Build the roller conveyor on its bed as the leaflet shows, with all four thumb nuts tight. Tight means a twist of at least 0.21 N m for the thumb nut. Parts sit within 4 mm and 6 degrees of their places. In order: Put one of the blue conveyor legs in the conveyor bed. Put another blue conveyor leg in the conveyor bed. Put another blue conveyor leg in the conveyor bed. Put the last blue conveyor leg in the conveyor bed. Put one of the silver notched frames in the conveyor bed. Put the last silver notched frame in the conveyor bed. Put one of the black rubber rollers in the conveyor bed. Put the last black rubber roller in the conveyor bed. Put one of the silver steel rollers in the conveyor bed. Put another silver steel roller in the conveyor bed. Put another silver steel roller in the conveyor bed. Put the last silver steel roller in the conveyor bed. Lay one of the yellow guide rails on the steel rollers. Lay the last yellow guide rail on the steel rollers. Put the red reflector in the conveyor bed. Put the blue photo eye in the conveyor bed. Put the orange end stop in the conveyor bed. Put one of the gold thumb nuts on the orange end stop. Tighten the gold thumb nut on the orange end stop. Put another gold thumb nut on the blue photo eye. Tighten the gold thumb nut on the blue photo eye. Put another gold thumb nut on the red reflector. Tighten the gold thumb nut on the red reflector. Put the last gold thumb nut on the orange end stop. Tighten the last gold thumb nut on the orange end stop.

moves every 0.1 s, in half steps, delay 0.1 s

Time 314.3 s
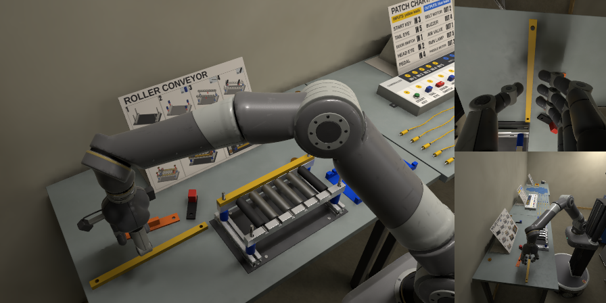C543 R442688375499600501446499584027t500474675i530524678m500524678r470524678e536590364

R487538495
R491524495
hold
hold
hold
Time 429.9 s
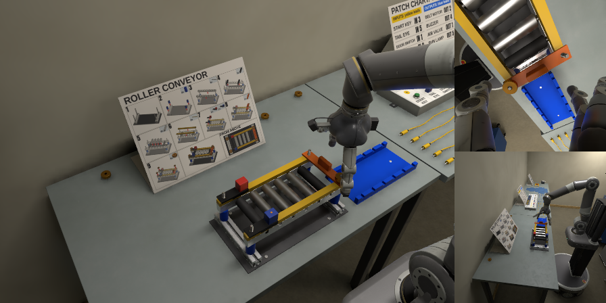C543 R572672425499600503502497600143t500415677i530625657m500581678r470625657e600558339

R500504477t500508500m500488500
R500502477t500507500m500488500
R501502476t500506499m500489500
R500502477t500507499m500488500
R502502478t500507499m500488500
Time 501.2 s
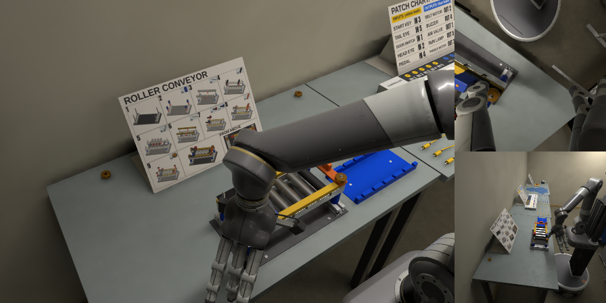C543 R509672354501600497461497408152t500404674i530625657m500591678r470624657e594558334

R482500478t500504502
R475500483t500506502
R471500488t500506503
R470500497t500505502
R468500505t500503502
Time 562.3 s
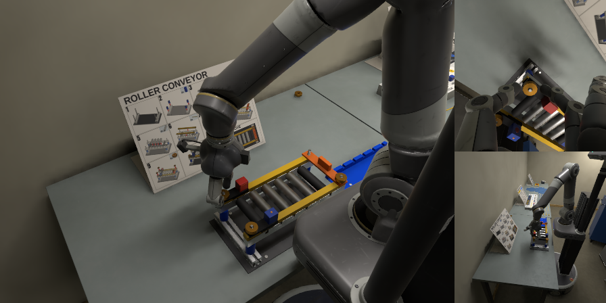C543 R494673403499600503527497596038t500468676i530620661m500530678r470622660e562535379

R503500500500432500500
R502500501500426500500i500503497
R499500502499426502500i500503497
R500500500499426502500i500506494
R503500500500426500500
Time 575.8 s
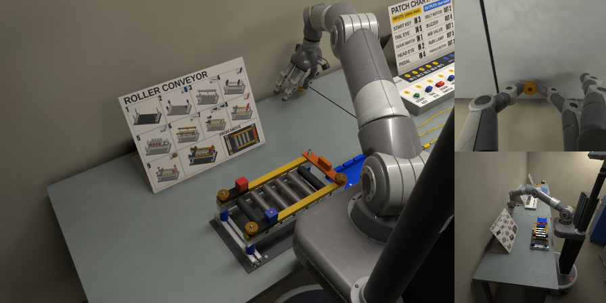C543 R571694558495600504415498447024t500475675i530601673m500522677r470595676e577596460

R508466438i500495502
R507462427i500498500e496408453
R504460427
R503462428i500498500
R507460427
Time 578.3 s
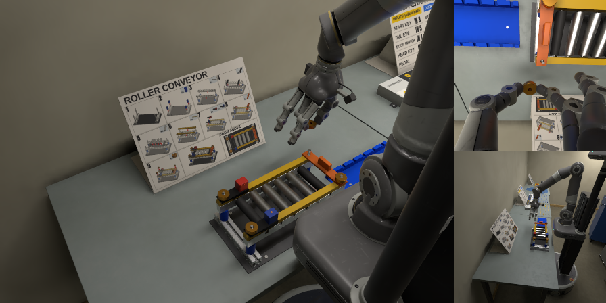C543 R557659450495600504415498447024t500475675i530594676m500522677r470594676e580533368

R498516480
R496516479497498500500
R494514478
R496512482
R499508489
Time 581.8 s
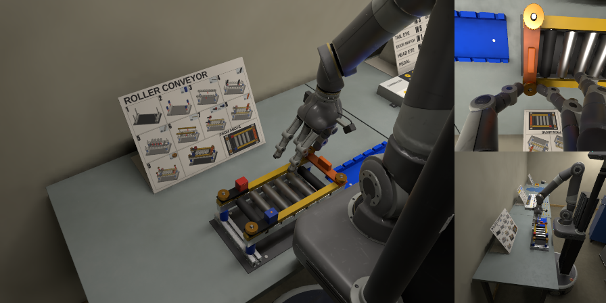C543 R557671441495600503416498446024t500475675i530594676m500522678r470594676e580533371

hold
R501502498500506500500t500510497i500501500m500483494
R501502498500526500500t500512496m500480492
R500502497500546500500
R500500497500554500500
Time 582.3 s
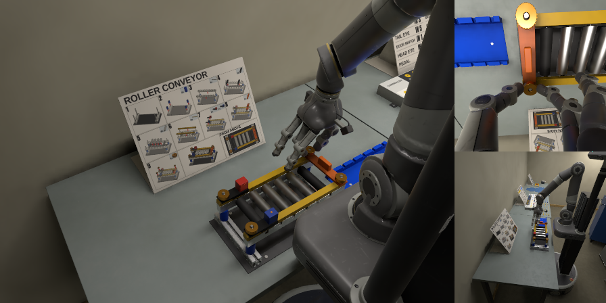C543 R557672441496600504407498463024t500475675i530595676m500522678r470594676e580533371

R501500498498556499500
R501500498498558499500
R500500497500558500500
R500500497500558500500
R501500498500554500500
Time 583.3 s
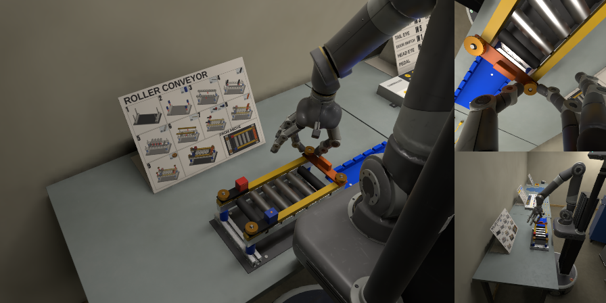C543 R556672441499600506405497531024t500476675i530595676m500522678r470594676e579533370

Rt500506498m500489496
R498500499498500499500t500499500m500499500
R496500502t500498500m500501500
R492500504t500497500m500502500
R488500503499500502500t500497500m500504500
R483500505t500493500i500508496m500509500r500509496
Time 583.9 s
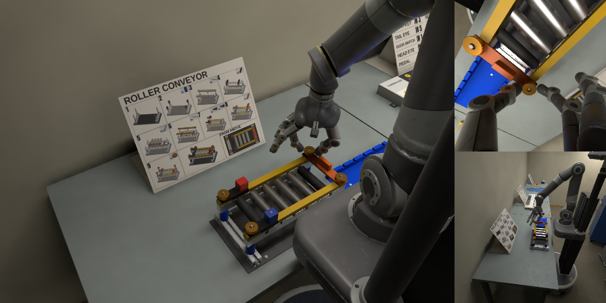C543 R555672441499600505405498531032t500470676i530595676m500525678r470594676e579533371

R479500507497500500500t500484500i500519490m500516500r500517491
R475500509497500500500t500475499i500520488m500522500r500520488
R475500509t500467498i500518488m500525500r500519487
R478500508498500503500t500461495i500512491m500527499r500514490
R479500507t500471498i500508493m500527499r500508493
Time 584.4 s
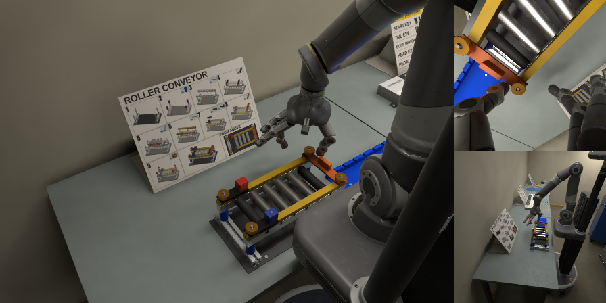C543 R549671443499600502405498531099t500434675i530620661m500556679r470621661e577533376

R480500510497500500500t500480500i500504496m500527499r500504497
R480498510497500500500t500484502m500526499r500504496
R481500508498502503500t500489502m500517500r500504496
R481500508t500494502r500502498
R484500508499500502500t500497500i500501500
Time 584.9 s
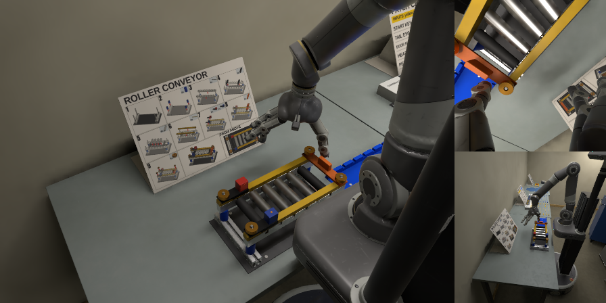C543 R543671445497600500405497532152t500408676i530624657m500591678r470625657e576534380

R489500504t500499500
hold
R500498500500500500500
hold
R498500499
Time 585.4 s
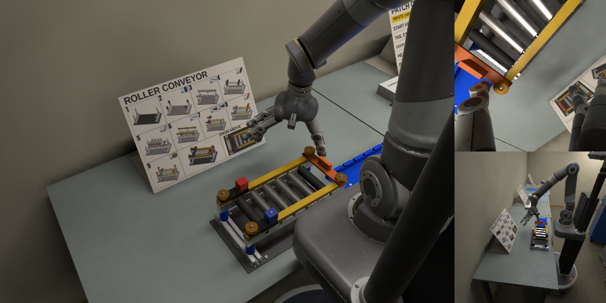C543 R542671446497600499405498532152t500407676i530625657m500590678r470625657e575534381

R486500492
R474500487
R469502488
R471502492
R470500497t500504502
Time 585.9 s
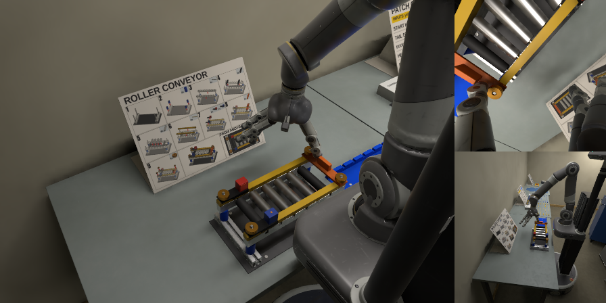C543 R537672444497600500405497530152t500401673i530625657m500590678r470625657e574534382

R466498498t500508504
R465498503t500512506
R470498515t500514507
R480500525t500514506
R488500529
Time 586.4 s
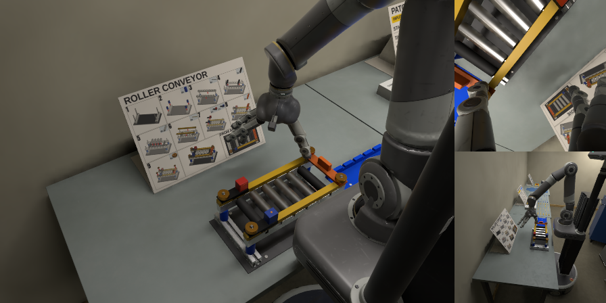C543 R529671445498600499406498533152t500409677i530625657m500590678r470625657e572535386

R497500530t500506502
R504502531t500503501
R511502529t500501501
R514500524t500496499
R519498518t500494498
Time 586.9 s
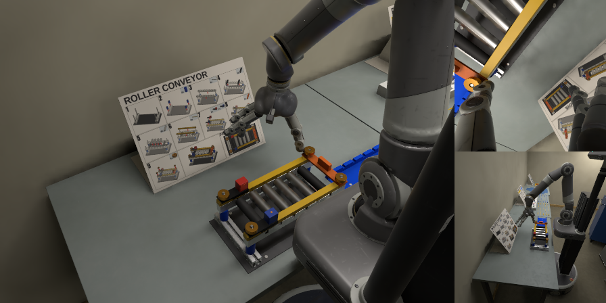C543 R530671453497600499405498532152t500413679i530625657m500590678r470625657e571536391

R523500510t500494497
R528500504t500492496
R531500496t500491496
R529500489t500490496
R525500481t500490496
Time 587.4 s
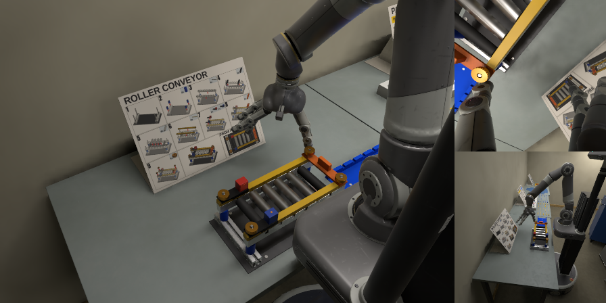C543 R537671454497600500405497531152t500409677i530625657m500590678r470625657e573535389

R520500475t500493496
R515500471
R508500471
R501500473t500501501
R491500475t500504502
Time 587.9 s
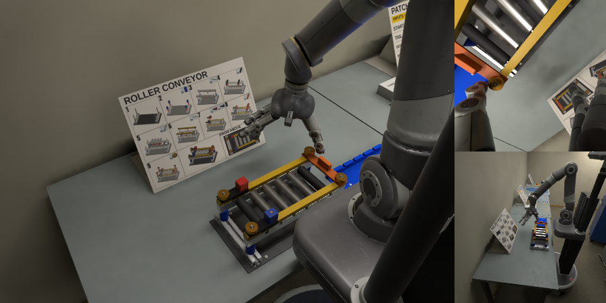C543 R540671447497600500405497531152t500402673i530625657m500590678r470625657e575534383

R484500478
R481502482t500504502
R476500489
R469500494t500505502
R462498496t500508504
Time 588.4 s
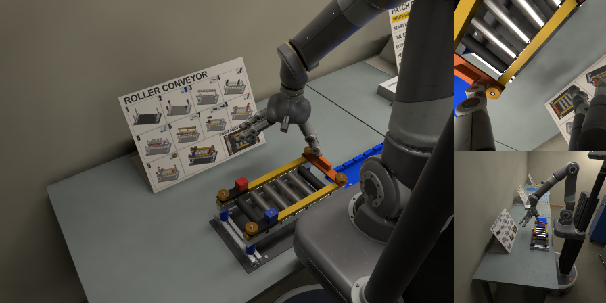C543 R536672444497600500404497529152t500398671i530625657m500590678r470625657e574534382

R460496502t500513507
R469496514t500515507
R482500526t500513506
R489502530t500509504
R495500532t500505502
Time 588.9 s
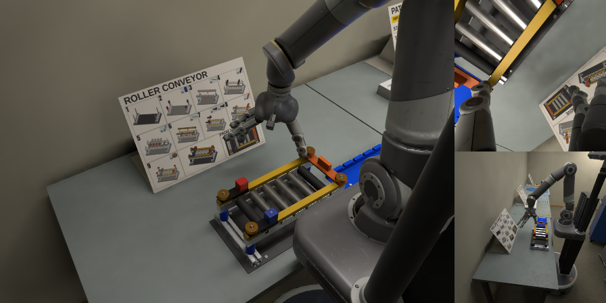C543 R528671446498600499406498533152t500412678i530625657m500590678r470625657e572535387

R504502531
R510502526t500496498
R514500521t500494497
R519500518t500494497
R526500513t500493497
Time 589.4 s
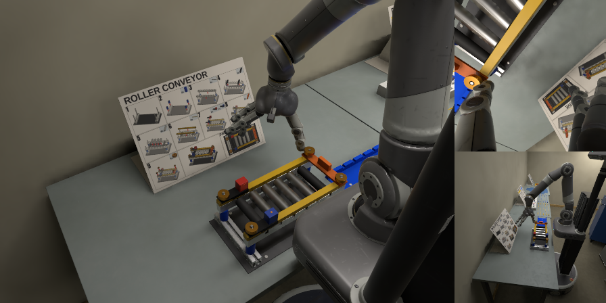C543 R531671453497600499405497532152t500414679i530625657m500590678r470625657e572536391

R529500505t500491496
R531502496t500489496
R527502488t500489496
R525500481t500490496
R520500475t500494497
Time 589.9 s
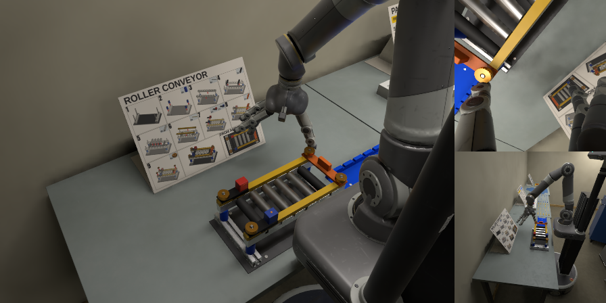C543 R538672453497600500405497530152t500404675i530625657m500590678r470625657e574535388

R514500473t500497498
R505500474t500500499
R501498476t500502500
R500498484t500504502
R499500494t500504502
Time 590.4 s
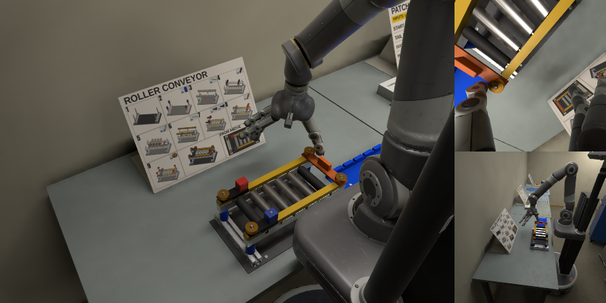C543 R540671447497600500405497532152t500404674i530625657m500590678r470625657e575534383

hold
R500500500
R498500499t500503502
R492500491
R485500483
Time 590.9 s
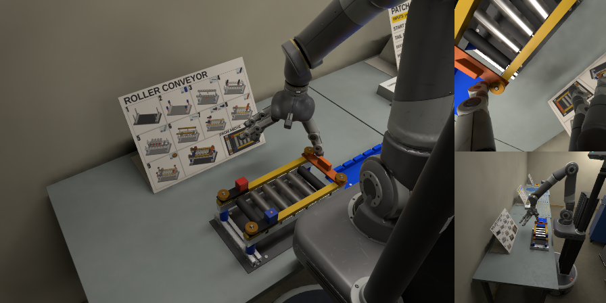C543 R539672446497600499405498532152t500405675i530625657m500590678r470625657e575534383

R478500483t500504502
R474500487t500505502
R471500492
R465498496t500510504
R460496502t500515506
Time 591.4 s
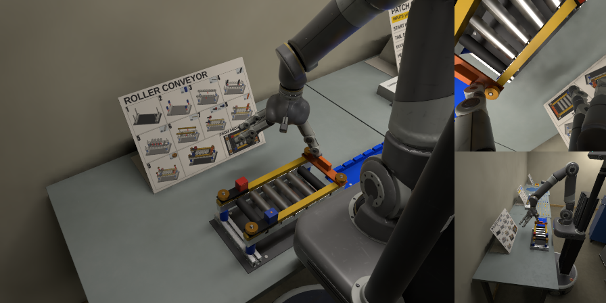C543 R535672444497600500404497528152t500396670i530625657m500590678r470625657e574534383

R461498508t500519509
R475500526t500517507
R489502530t500511504
R497500530t500504502
R502500527t500497499
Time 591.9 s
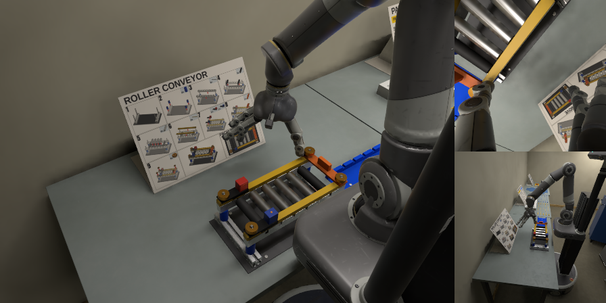C543 R528672448498600499405498532151t500416679i530625657m500590678r470625657e571535389

R510500523t500493498
R515500520t500493498
R520500516t500494498
R526500513t500492497
R532500505t500490495
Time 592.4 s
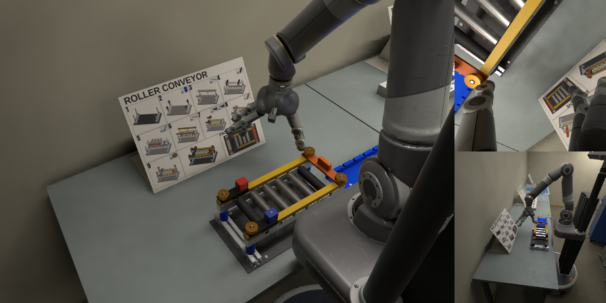C543 R532672454497600500405497532152t500415680i530625657m500590678r470625657e572536391

R534500496t500488494
R530500488t500487493
R526500480t500487493
R520500475t500489495
R513500474t500494497
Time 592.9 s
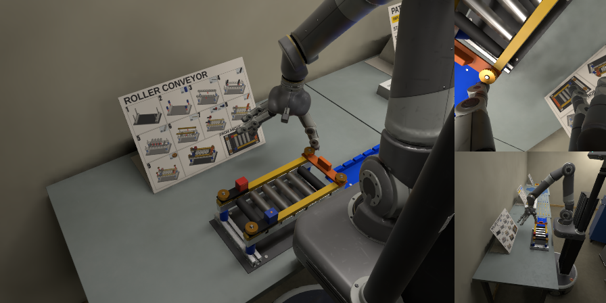C543 R539672451497600500405497531152t500402673i530625657m500590678r470625657e574535387

R504500475t500501501
R500500474t500506503
R493500474t500506503
R484500478t500505503
R480502484t500504502
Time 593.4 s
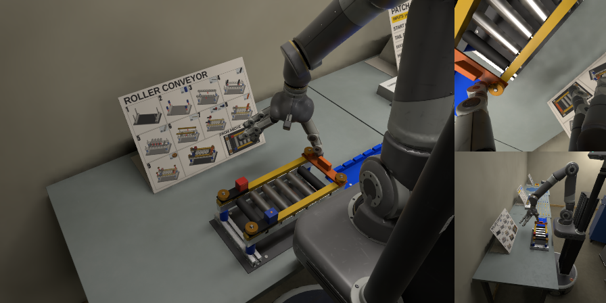C543 R538672444497600500405497532152t500404675i530625657m500590678r470625657e575534382

R476500489
R471500495t500506503
R464498497t500510504
R462496503t500514507
R467498513t500517508
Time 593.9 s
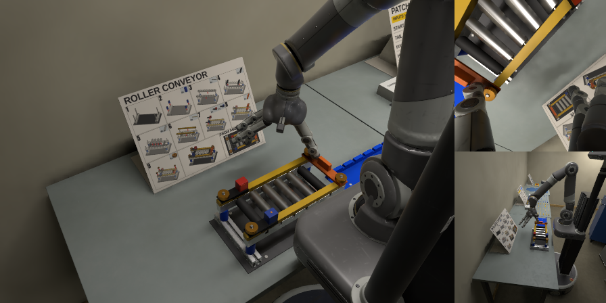C543 R532672443497600499405498531152t500401673i530625657m500590678r470625657e573534384

R481500528t500515507
R491500531t500511504
R495498532
R504502531t500503501
R510502526t500494498
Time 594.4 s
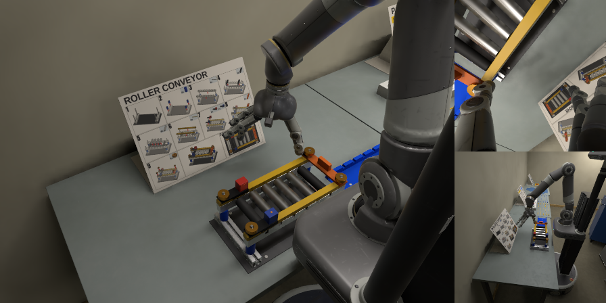C543 R529672450498600499405498532151t500416679i530625657m500590678r470625657e571536390

R514500521t500492497
R520500516t500493497
R525500510t500492497
R529500502t500490496
R529502495t500488495
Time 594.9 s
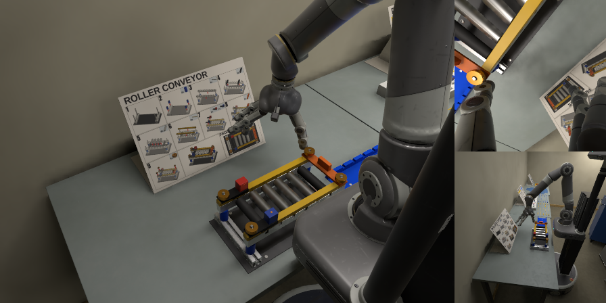C543 R534672455497600500405497531152t500414679i530625657m500590678r470625657e572536391

R528502487t500487494
R525500481t500488494
R520498475
R515498471
R513500470t500501500
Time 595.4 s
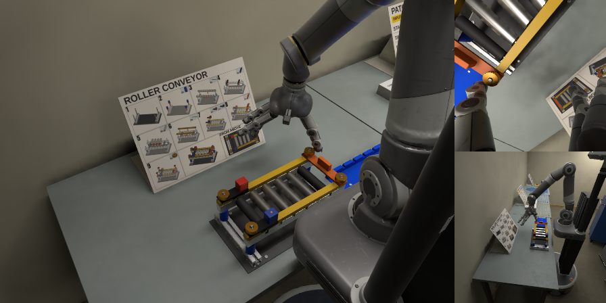C543 R540672450497600500405497531152t500402673i530625657m500590678r470625657e574535386

R512500471t500504503
R506498482t500505503
R502500494
hold
hold
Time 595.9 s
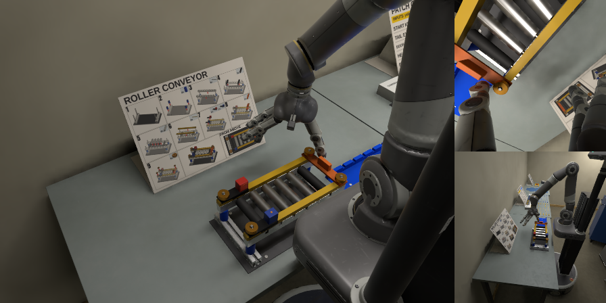C543 R541672446497600500405497532152t500406676i530625657m500590678r470625657e575534382

R486500492t500501500
R474500485
R470500489
R471498495
R468498498t500504502
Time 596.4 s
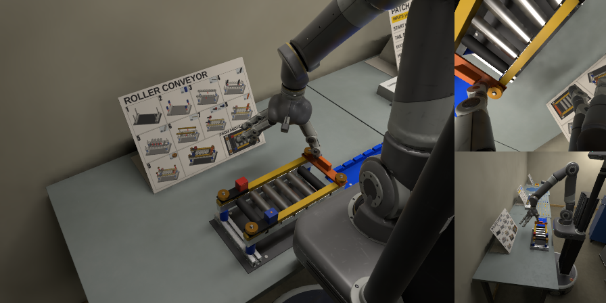C543 R537672444497600500405497530152t500401673i530625657m500590678r470625657e574534383

R463498499t500508504
R463498504t500513507
R472498519t500514507
R482500529t500513506
R488500531t500510504
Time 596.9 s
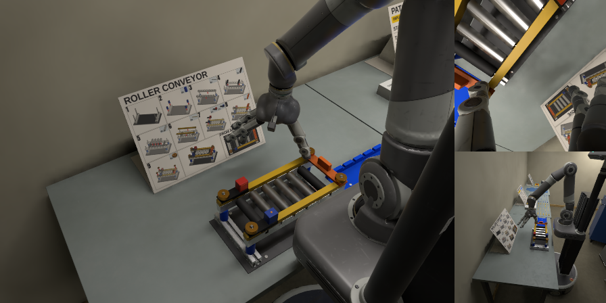C543 R529672445498600499406498534152t500409677i530625657m500590678r470625657e572535387

R497500533t500506502
R505502532t500502501
R510500526t500496499
R515500520t500494498
R520502516t500495498
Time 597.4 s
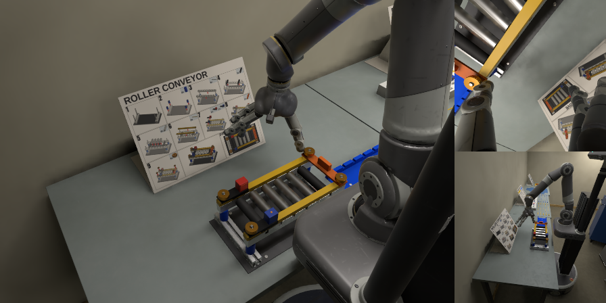C543 R530672453497600499405498532152t500413679i530625657m500590678r470625657e571536392

R526502513t500493497
R529500502t500492496
R527498495
R525500487t500493496
R522500482t500493496
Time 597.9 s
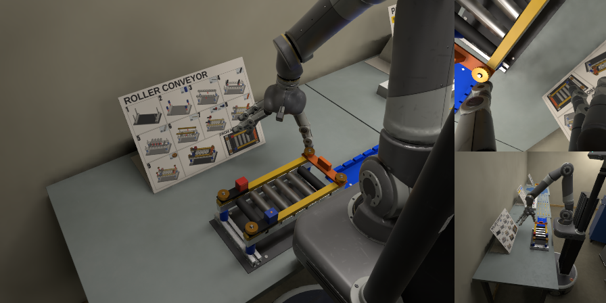C543 R537672454497600500405497531152t500409677i530625657m500590678r470625657e573536390

R519500476t500494497
R515498471
R513500467
R511500470t500501500
R508500481t500503502
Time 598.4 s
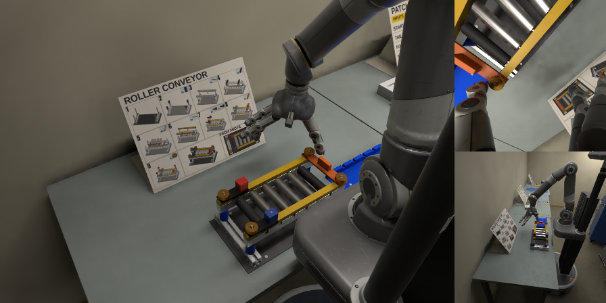C543 R541672447497600500405497531152t500404674i530625657m500590678r470625657e575534383

Rt500503502
hold
Rt500502501
R501500498500496500500
R508500483500470500500
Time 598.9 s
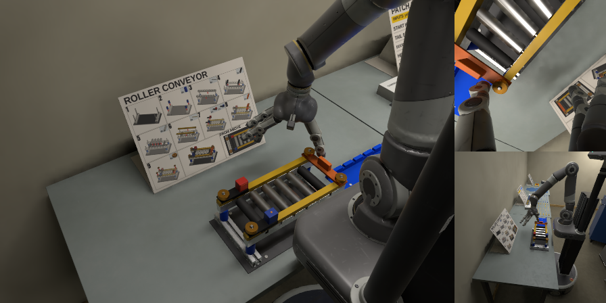C543 R541672446497600500405497530152t500407676i530625657m500590678r470625657e575534382

R516500470500442500500t500505500m500496500
R522500469500432500500t500512500m500488500
R527502475498430499500t500511500
R530502485498430499500t500510499m500490499
R530502491500432500500t500508499m500490499
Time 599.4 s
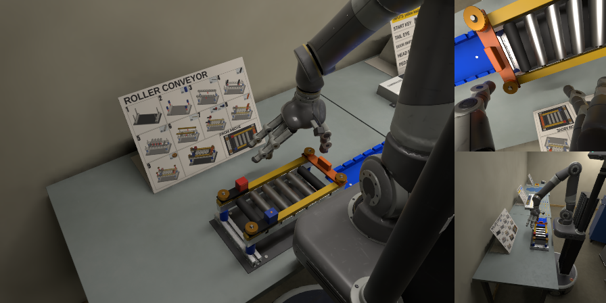C543 R548672439498600498405498469135t500419676i530625657m500577679r470625657e577533376

R528504497500432500500t500507500m500489500
R526504503498430499500t500507500m500488500
R521502509498430499500t500507500m500488500
R516500512500430500500t500507500m500488500
R511500511500430500500t500508500m500488500
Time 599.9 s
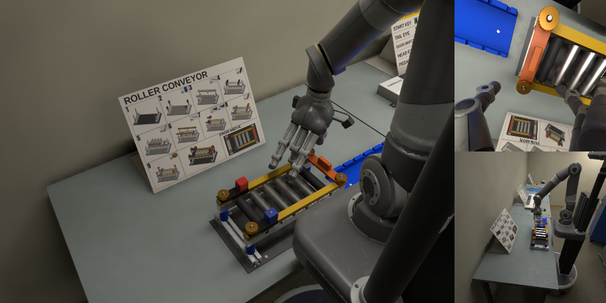C543 R555673440499600497446497416106t500430676i530625657m500559678r470625657e578533377

R509500512500436500500t500508500m500488500
R505500507501462498500t500509500m500488500
Rt500509500m500488500
Rt500510500m500488500
Rt500510500m500488500
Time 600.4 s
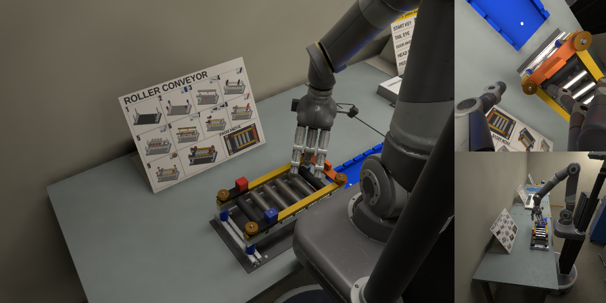C543 R556673442501600497474498404076t500442676i530625657m500541678r470625657e578534379

Rt500509500m500489500
Rt500510500m500495500
Rt500511500m500496500
Rt500512499
Rt500512499
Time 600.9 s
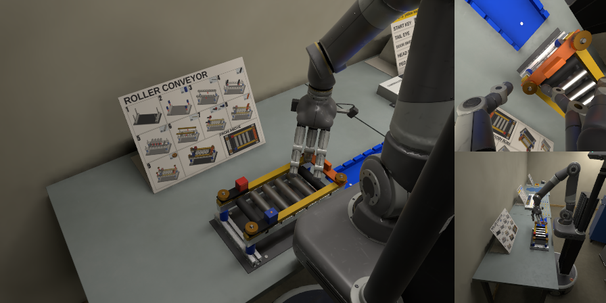C543 R556673442501600497473498404051t500456676i530625657m500531678r470625657e578533379

hold
Rt500506499i500498501m500488497r500497502
Rt500501500i500500499m500499500r500500501
Rt500501500i500501499m500501500
R503500500t500509498i500498502m500492497r500498502
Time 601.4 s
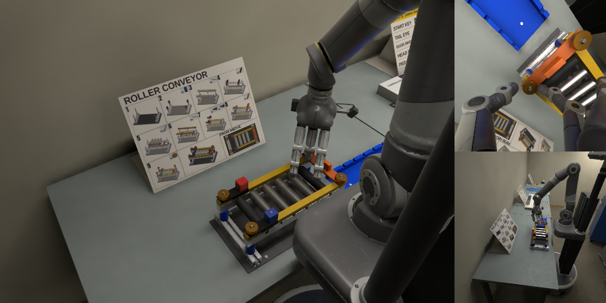C543 R556673442501600497473498404039t500464675i530624657m500527678r470624657e578533379

R504500501t500504501i500501500m500496501r500501500
Rt500511501
R502500501t500510501m500504501
Rt500504499i500498501m500491497r500498501
Rt500511495i500495504m500475490r500495504
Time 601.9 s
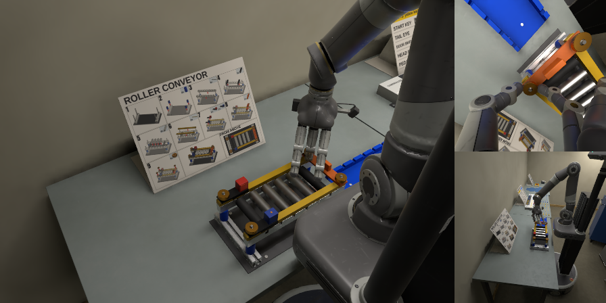C543 R557673442501600497473498404027t500475676i530624657m500524678r470624658e578533379

Rt500521489i500493506m500461480r500493506
R500498500500504500500t500524488i500492506m500460478r500492506
R502498501500524500500t500527488i500492506m500458478r500492506
R502498501500540500500i500492506r500492506
R502496501500546500500i500492505r500492505
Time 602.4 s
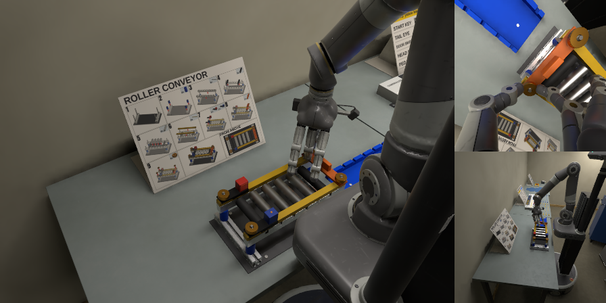C543 R557673442501600497458497409022t500476674i530613666m500521677r470613666e578534379

R502496501500548500500i500492505r500492505
R502498501500546500500i500492505r500492505
R502498501500546500500i500492505r500492505
R499496502500548500500i500492505r500492504
R499496502500548500500
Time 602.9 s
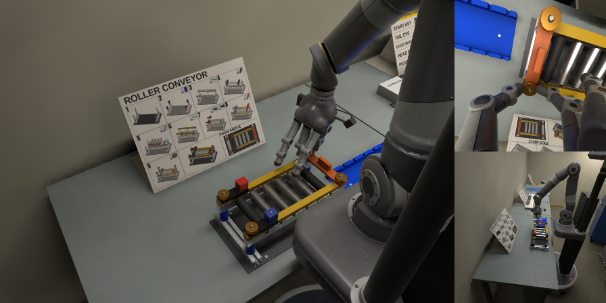C543 R557673441499600496422497437022t500476674i530601674m500521677r470600674e578533378

R502496501500546500500r500496502
R502496501501544498500i500499500r500496502
R502496501501540498500
R502496501500536500500
R502498501500534500500t500526489i500498501
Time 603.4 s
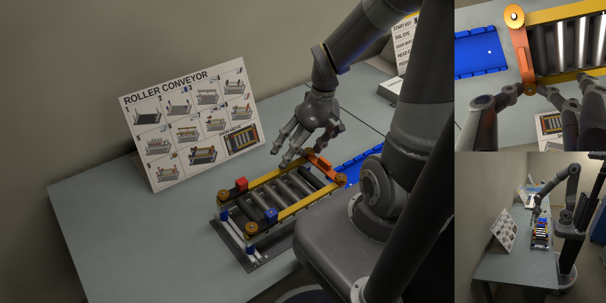C543 R556673441498600497404497473022t500476674i530598675m500521677r470595676e578533377

R502498501500534500500
R502496501500534500500
R502496501500532500500
R502496501501532498500
R502496501501534498500
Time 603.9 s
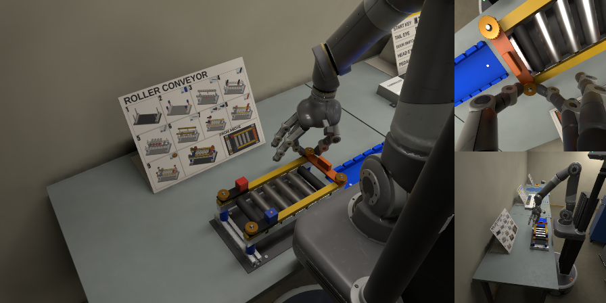C543 R556673441497600498400497506022t500476674i530596676m500521677r470594677e578533376

R502498501500534500500
R502498501500530500500
R501498498500516500500
hold
hold
